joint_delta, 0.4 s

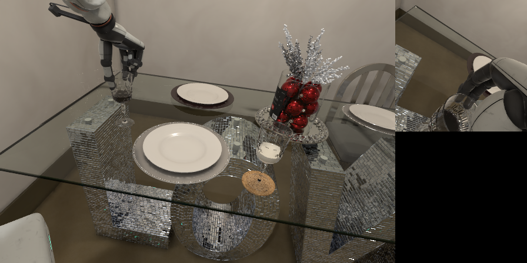R joints -44 5 99 -20 46 2, 498 426 964, -1 -1 -100, 82 58 -1, 66, tips 21 19 177, 33 107 178, 9 106 178, -14 60 80, -31 59 72. Torso joints 351. Camera 260 -301 1251, 53 64 -55, 80 -59 9

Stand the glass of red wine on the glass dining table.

R499499507499490508485t501519498i499491499m500490498r500500500l501500500
